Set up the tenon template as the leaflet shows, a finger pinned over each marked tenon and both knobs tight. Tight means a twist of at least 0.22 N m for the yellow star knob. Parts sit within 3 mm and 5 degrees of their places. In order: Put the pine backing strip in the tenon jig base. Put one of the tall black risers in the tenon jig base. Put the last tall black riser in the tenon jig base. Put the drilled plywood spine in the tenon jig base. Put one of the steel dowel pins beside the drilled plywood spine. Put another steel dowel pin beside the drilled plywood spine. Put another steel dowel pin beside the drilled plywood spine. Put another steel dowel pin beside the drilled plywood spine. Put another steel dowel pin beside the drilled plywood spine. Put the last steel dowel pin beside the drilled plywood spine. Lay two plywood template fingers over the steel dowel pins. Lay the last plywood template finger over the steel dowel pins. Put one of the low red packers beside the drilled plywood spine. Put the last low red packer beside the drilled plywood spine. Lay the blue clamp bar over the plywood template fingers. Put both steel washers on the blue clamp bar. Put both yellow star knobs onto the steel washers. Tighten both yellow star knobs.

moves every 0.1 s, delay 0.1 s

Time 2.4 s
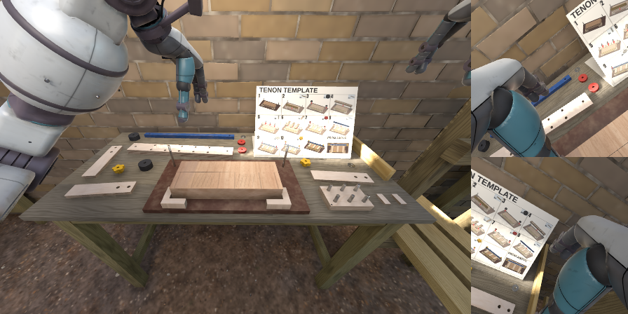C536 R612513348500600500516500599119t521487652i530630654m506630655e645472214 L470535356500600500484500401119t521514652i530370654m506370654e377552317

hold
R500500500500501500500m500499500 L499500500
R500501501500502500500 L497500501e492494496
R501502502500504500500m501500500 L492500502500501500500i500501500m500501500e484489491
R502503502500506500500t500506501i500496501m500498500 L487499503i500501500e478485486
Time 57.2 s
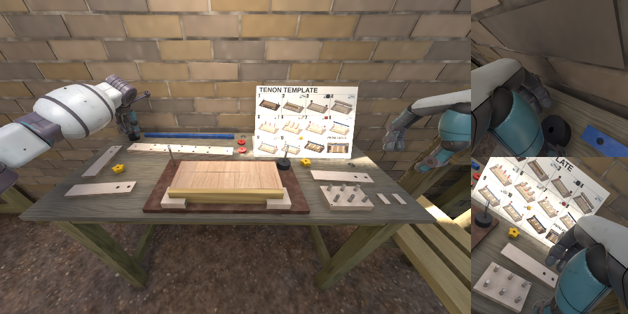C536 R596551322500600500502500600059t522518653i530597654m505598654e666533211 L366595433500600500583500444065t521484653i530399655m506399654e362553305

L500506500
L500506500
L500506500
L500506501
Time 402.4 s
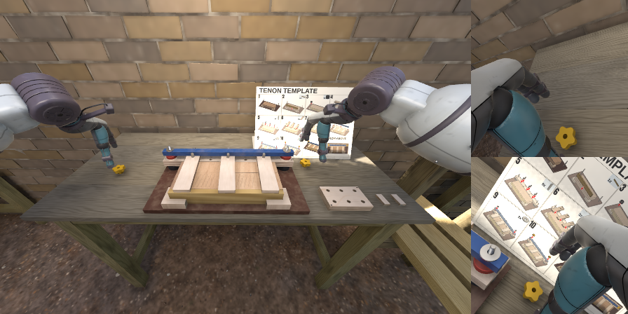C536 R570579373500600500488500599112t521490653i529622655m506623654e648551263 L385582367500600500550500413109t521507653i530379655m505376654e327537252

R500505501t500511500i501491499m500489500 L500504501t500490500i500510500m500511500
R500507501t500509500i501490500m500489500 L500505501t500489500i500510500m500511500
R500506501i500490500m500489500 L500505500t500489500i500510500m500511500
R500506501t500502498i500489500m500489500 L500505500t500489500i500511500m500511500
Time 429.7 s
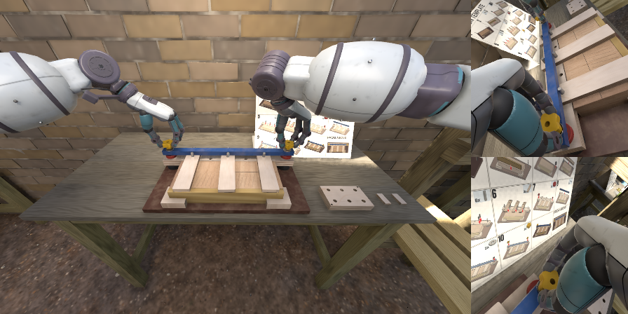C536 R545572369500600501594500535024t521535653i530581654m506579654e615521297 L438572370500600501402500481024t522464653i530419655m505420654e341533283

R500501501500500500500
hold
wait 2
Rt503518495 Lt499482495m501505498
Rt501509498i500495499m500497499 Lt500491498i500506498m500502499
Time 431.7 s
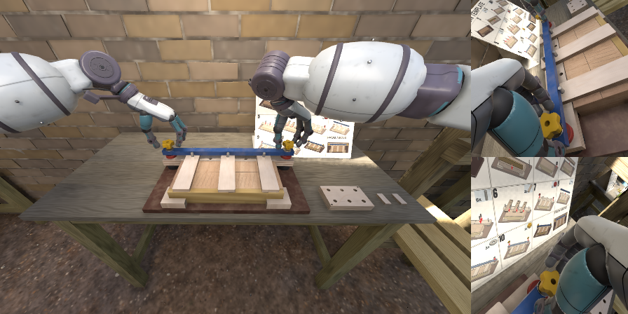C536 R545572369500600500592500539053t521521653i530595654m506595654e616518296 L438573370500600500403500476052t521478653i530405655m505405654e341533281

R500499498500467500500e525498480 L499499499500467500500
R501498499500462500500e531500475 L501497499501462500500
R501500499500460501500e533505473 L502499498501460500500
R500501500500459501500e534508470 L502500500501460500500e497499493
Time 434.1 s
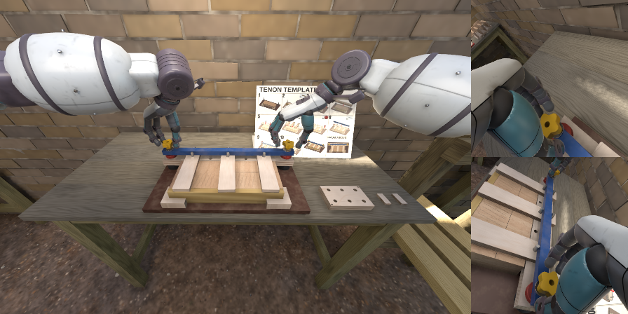C536 R545572368500600500404500527043t521527653i530591654m506591654e638535277 L438572370500600500591500458042t522472653i529411655m506410654e363514304

Rt500510500i500489500m500489500 Lt500490500i500511500m500511500
Rt500498500i500490500m500489500 Lt500494500
Rt501502499i499500500m500502500 Lt500497498i500503498m500500499
Rt502511497i499497498m500501499 Lt501489496i500507497m500501498
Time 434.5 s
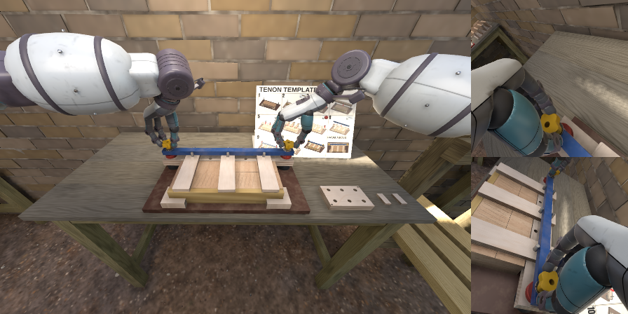C536 R545572368500600500404500527028t521531654i530580655m506579655e638535277 L438572370500600500591500458027t522466654i530419655m506418655e363514304

R501500500t502521494i499493497m500500498 L501501500t501481494i500511496m500503497
Rt502521495i500491497m500496498 Lt501488497i500507498m500502499
Rt502520495i500488497m500494498 Lt501488497i500509498m500505499
hold
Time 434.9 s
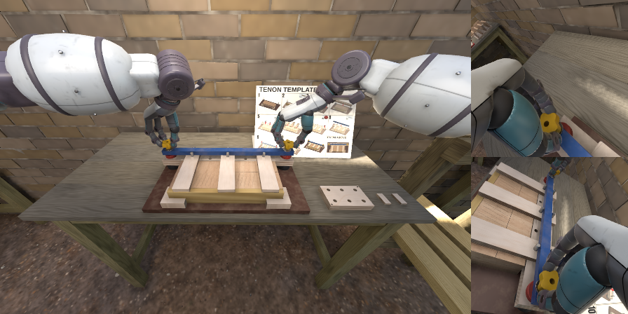C536 R545572368500600500404500527025t521535653i530581654m506580653e639535277 L438572370500600500591500458025t522464652i530419654m505418654e363514304

hold
Li499509498m501504499
hold
R499500501500505500500 L500500500500505500500
R499500501500513500500 L500501500500512500500
R499501500500523500500 L500501500500522500500
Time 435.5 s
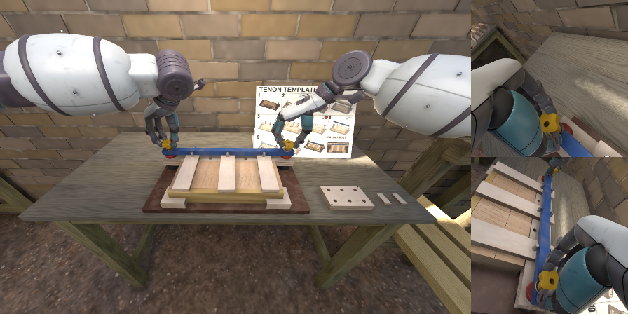C536 R545572368500600499406501535025t522535653i530580654m506579653e639534276 L438572370500600500587500451025t522464652i530419654m506418654e361515303

R498501501501532500500 L499502500500532500500
R498501501501538500500 L499502500500538499500t502486496i500511497m500506498
R498501501501540500500 L499502500500540499500t502484496i500512497
R498501501500540500500 L499502500500540499500t502481495i500514496m501507498
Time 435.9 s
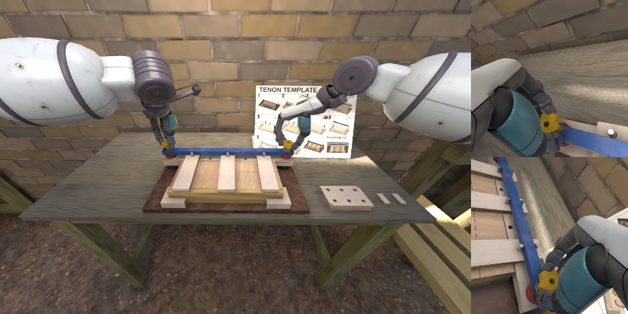C536 R545572368500600499435501576025t521535653i530580654m505579653e643530271 L438572370499600500553500415025t522464652i530420654m505419654e351519293

R499501501501540500500 L499502500500540499500i499513496m501506498
R499502501501540500500 L499502500500540498500
R499502501501540499500 L499502500500540498500
R498502502500540499500 L498502500500540499500
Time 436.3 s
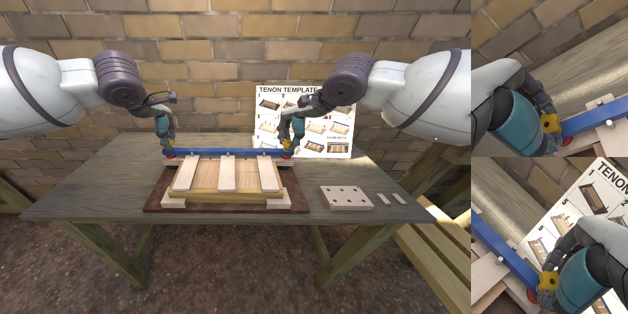C536 R545572368499600500486500599024t521535653i530580654m505580653e641526273 L438572370499600500498500400025t522465653i530420654m506419654e341525281

R499502502500540499500 L498502500500540499500
R499502502500540499500 L498503501499540498500
R499502502500540499500 L498503501499540498500
R499502502499540499500 L498502501499539498500
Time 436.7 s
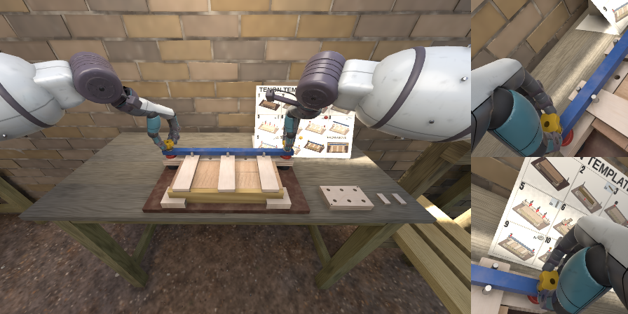C536 R545572369498600501542500591024t520535653i530580654m505580653e633524283 L438572370499600500444500417024t522464653i530420654m506419654e337529275

R500502502499540498500 L498502501499539499500
R500502502499540498500 L499503502499540499500
R500502502499538498500 L499503502499538499500
R500502502499532499500 L499502502499532499500
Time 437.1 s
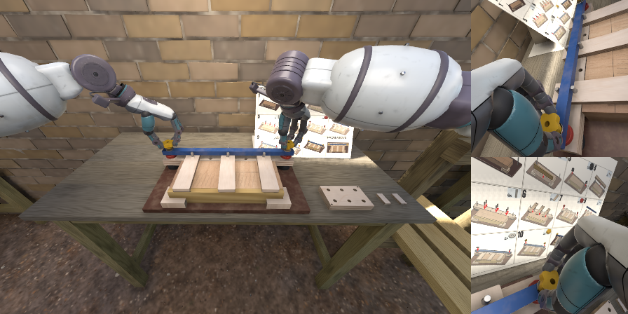C536 R545572369499600501584500555024t520535653i530580654m505580653e620524294 L438572370500600501409500459024t523464653i530420654m506419654e339532279

R500502501499524499500 L499502502499524500500
R500502501499513499500 L500502502499513500500
hold
hold
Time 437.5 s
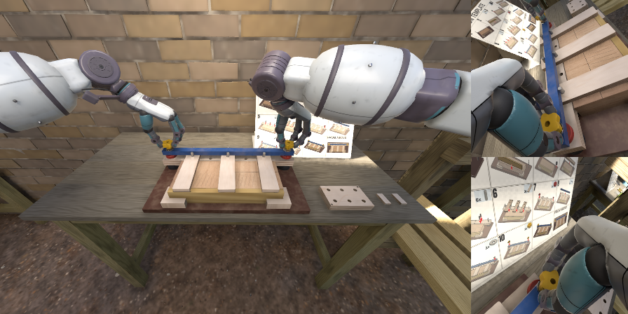C536 R545572369500600501594500535024t520536652i530580654m505580653e615523298 L438572370500600501402500481024t523464653i530419654m506420654e341532283

Re498489501 L500501501500500500500
Re497489499
R500502501499500500500
hold
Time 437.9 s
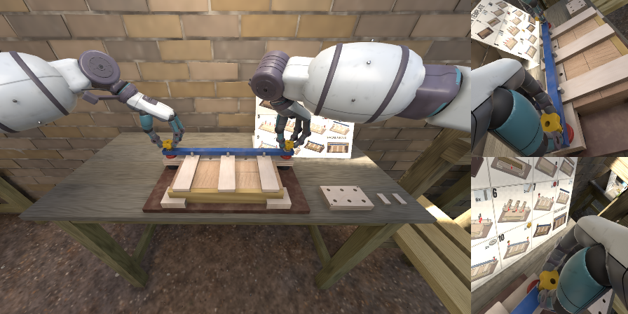C536 R545572369500600501594500535024t520536652i530580654m505580653e615521297 L438572370500600502402501481024t523464653i530419654m506420654e341532282

hold
Rt502509498i499494499m500498500 Lt499490497i500507498m500502499
Rt500501500i500499500m500499500 Lt500499500i500501500m500501500
Rt500499500i500501500m500501500 Lt500501500i500499500m500499500
hold
Rt500499500i500501500m500502500 Lt500501500i500499500m500499500
Ri500502500 Li500499500m500498500
Rt501495500i500506500m500506500 Lt500505500i499495500m500494500
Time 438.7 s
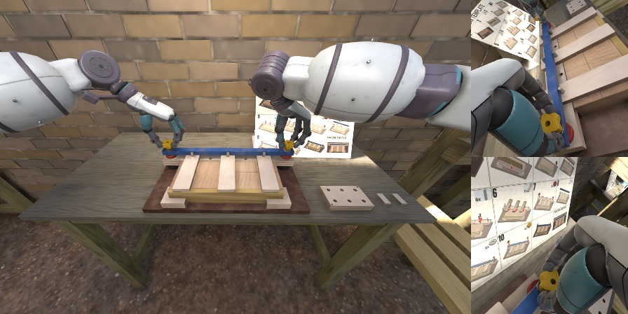C536 R545572369500600500594500535029t519533653i531582654m505582653e615521297 L438572370500600501402501481029t523467653i530417654m506418654e341532282

Rt501490500i500511500m501511501 Lt499510500i499490500m500489500
Rt502488500i499511500m501514501 Lt498512500i499486500m500489500
Rt501493500m501508501 Lt498508500i500491500
Lt499503500i500497500
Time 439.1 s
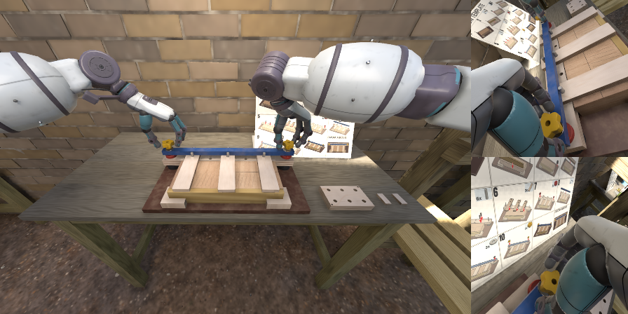C536 R545573369500600500594500535052t521522653i530594654m506595654e615521297 L438572370500600501402501481052t522478653i529404655m505406654e341532282

Rm500499500 Li500501500
R500499500500496500500e502492497 L500500500499496500500i500502500
R500498499500489500500e508487492 L500499500499489500500
R500496499500479500500e516488486 L500499499500478500500
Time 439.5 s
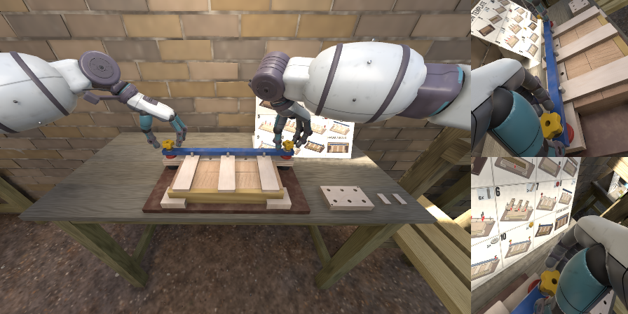C536 R545572369500600500591500541052t521522653i530595654m506594654e616518295 L438572370500600500403500474052t522478653i529406655m505405654e341532281

R500498498500468500500e525496480 L500499498500468500500
R501497499500462500500e531499475 L501498499500462500500
R501500499500460501500e534505472 L501499499501460500500
R501500500501460501500e534508471 L501500500501460500500
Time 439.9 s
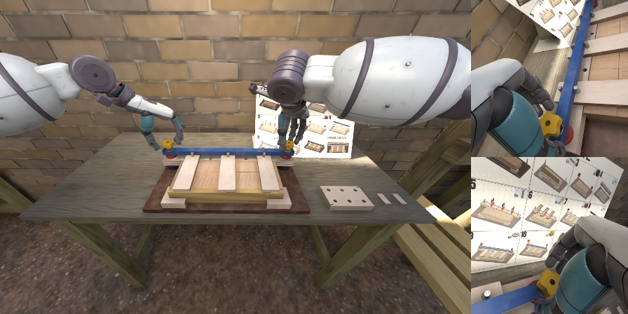C536 R545572369501600499560500580052t521522653i530595654m506594654e627517287 L438572370500600499428499431052t522478653i530406655m506405654e337531275

R500501499501459501500e533510470 L501500501501459500500
R500500499500458502500e531512469 L501500501501458500500
R501500499500458502500e528514471 L501499500501458501500
R502499500500458502500e523514475 L502499500501458501500e513495523
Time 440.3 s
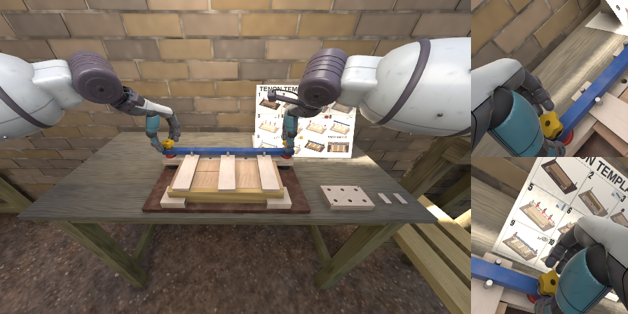C536 R545572368501600499505501600052t521522653i530595654m506594654e638521276 L438572370501600499479500402052t522478653i530406655m506405654e338529277

R501500500500458502500e518514480 L502501500500458501500
R501501500500459502500e514516485 L501502501500459501500
R501500501500460502500e509515491 L501500502500460502500
R502500500500461502500e504515497 L500500501500461502500
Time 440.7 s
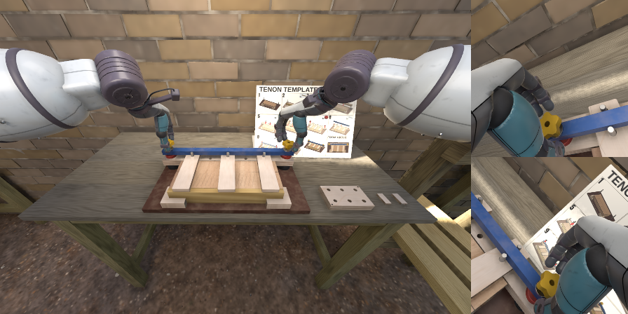C536 R545571368502600500449501586052t521522653i530595654m506594654e643526270 L438572370502600500537499407052t522478653i530406655m506405654e346526288

R501498501500461502500e499514503 L501498501500461502500
R501500500500461501500e494516510 L501500500499461502500e531488534
R500501500499463501500e490516515 L501502501499463502500e531480529
R500501501499468501500e488514517 L500501502499467502500e528472523
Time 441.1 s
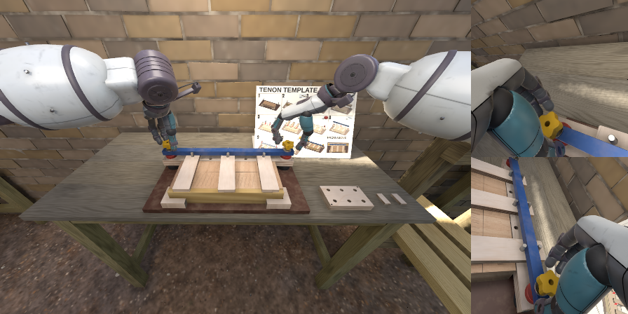C536 R545571368501600501412500547052t521522653i530595654m506594654e641532273 L438572370501600501580499440052t522478653i530406655m506405654e357521301

R501499501499477501500e489508513 L500498501499477501500e521474513
R500499499499488500500 L500498499499489501500
hold
hold
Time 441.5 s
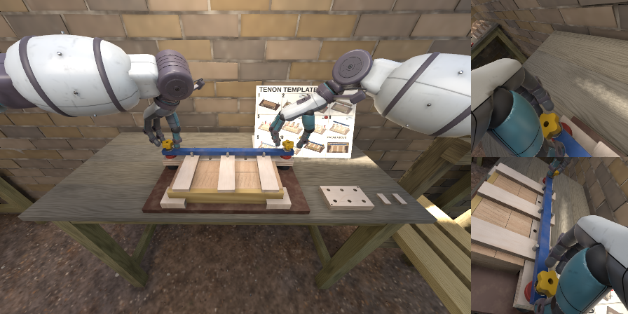C536 R545572368500600500404500527052t521522653i530595654m506594654e639534277 L438572370500600500591500458052t522478653i530406655m506405654e363515304

Rt500503500i500497500m500497500 Lt500497500i500503500m500503500
Rt500507500i500494500m500493500 Lt500493500i500507500m500506500
Rt500510500i500491500m500490500 Lt500490500i500510500m500509500
R500500500t500511500i500490500m500489500 Lt500489500i500511500m500510500
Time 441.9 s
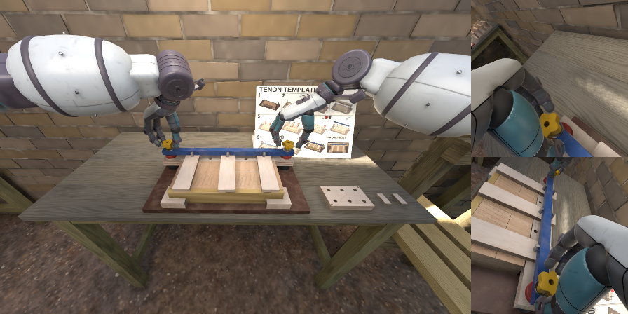C536 R545572368500600500404500527040t521527653i530589654m506588654e639534277 L438572370500600500591500457040t522472653i529412655m506411654e363515304

Rt500510500i500489500m500489500 Lt500490500i500511500m500511500
Rt500509500i500489500m500494500 Lt500491500m500511500
Rt500496500i500502500m500498500 Lt500499499i500503499m500499500
Rt501506498i500497498 Lt501491497i500507497m501499499
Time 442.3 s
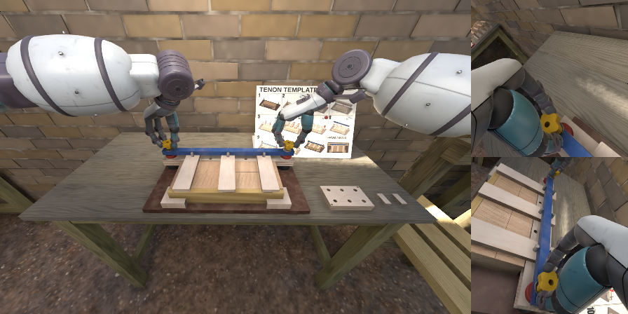C536 R545571368500600500404500527028t521532654i530582655m506580655e639534277 L438572370500600500591500458027t522467654i530418655m505419655e363515304

Rt502515496i500492497m500496498 Lt501483495i500512496m501502498
Rt502519495i500489497m500495497 Lt501481495i500513496m501504498
Rt502517496 Lt501481495i499515496m500506498
Rt502517496i499488497m500494498 Lt502481495m500507498
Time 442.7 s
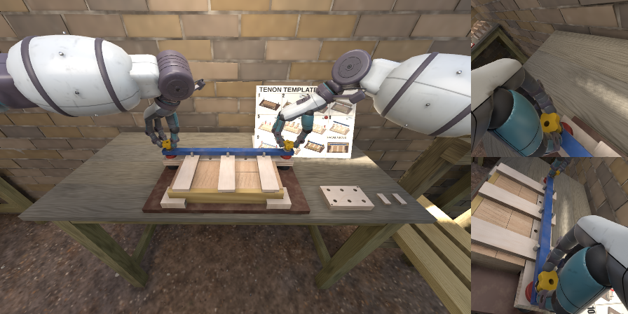C536 R545572368500600500404500527025t521534653i530581654m506579654e639534277 L438572370500600500591500458025t521464653i530419654m506418654e363515304

Li499515496
Rt502518495
Rm501494498
R500500500500505500500t501519495i500488497 L500500500500504500500t502487497i500511497m500503499
